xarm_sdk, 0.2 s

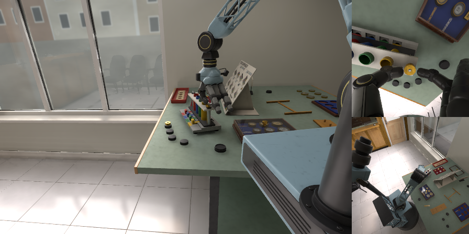R 626 193 140, 0 0 -100, -96 -27 0, 31, tips 0 -28 158, 30 122 160, 0 26 160, -30 125 157. Base. Camera -233 431 441, 92 -9 -38, -11 -99 -5
arm.set_servo_cartesian([625.5, 192.8, 140.4, 179.9, 0.2, -74.1])
arm.set_gripper_position(170)
arm.move_thumb(0.0, -28.0, 157.8)
arm.move_index(30.3, 121.9, 159.5)
arm.move_middle(0.0, 25.8, 160.0)
arm.move_ring(-30.3, 124.9, 156.6)
base.move(0.0, 0.0, 0.0)

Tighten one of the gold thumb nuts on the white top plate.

arm.set_servo_cartesian([625.5, 192.4, 140.3, 179.9, 0.3, -74.4])
arm.set_gripper_position(155)
arm.move_thumb(0.0, -26.0, 157.7)
arm.move_index(30.3, 124.9, 156.5)
arm.move_middle(0.0, 23.8, 160.0)
arm.move_ring(-30.3, 125.0, 156.5)
